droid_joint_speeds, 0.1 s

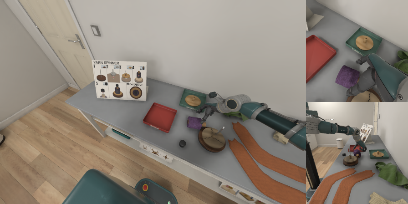R joints 84 43 -101 88 91 -48 40, 575 -80 93, -37 30 -88, 92 23 -31, 90, tips 15 -7 124, 23 96 127, 6 101 125, -10 40 66, -21 39 59. Torso joints 691. Base. Camera 125 31 630, 60 29 -75, 43 -90 0

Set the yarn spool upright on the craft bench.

[-0.19, 0.01, -0.04, 0.00, -0.15, 0.17, 0.03, 0.06, 0.000, 0.000, 0.000, 0.000, 0.000, 0.000, 0.000, 0.000, 0.000, 0.000, 0.000, 0.000, 0.000, 0.000, 0.000, 0.000, 0.000, 0.000, 0.00]
